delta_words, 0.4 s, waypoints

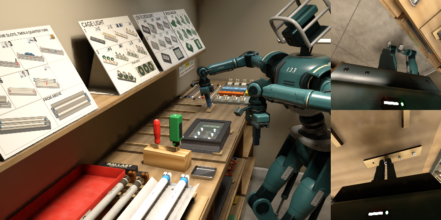R 252 628 2190, 21 98 1, 31 -7 95, 8. L 333 534 1328, 1 100 0, -19 1 98, 0. Base. Camera 675, -1 29 96, 100 2 0

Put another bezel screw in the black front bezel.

R up 30 near 50 tipleft 1 close 8 L right 1 B500500500
